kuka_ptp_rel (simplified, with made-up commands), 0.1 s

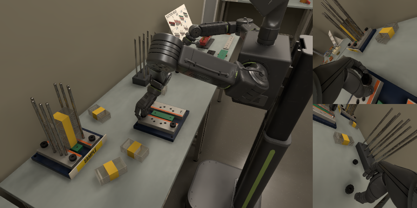R joints 73 77 -79 108 91 -49 -11, 497 -310 88, 0 0 -100, 78 63 0, 45, tips 13 11 105, 17 69 105, 3 69 105, -11 69 102, -23 71 91. L joints 120 28 -144 118 75 -76 150, 468 226 53, -1 0 -100, -44 -90 0, 31, tips 13 -17 104, 20 -61 105, 5 -61 105, -8 -34 55, -17 -33 50. Torso joints 714. Base. Camera 103 882 691, 33 -72 -61, -91 -42 1

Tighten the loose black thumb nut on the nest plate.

R: GRIP(45.5)
L: GRIP(24.4)
L: SET_thumb({thumb_x 0.1, thumb_y -2.0, thumb_z 0.0})
L: SET_index({index_x -0.1, index_y 2.1, index_z 0.0})
L: SET_middle({middle_x 0.0, middle_y 2.1, middle_z 0.0})
